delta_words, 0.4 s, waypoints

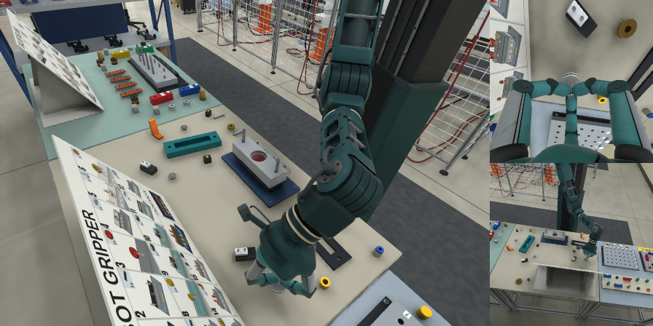R 81 494 219, 0 100 0, 95 0 31, 5, tips 0 -11 135, 9 5 136, -9 5 136. Base. Camera 551, 2 68 73, 100 -4 0

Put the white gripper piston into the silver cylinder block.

R left 13 up 39 away 155 tipnear 1 cw 9 tipright 1 close 5t500505496i491495493m509495493 B500500500
